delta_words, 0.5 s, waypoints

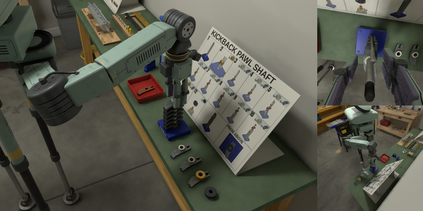R 50 609 722, 0 100 1, 54 1 -84, 44. Base. Camera 761, 0 67 74, 100 0 0

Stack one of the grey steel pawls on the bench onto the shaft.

R right 1 up 85 near 7 B500500500
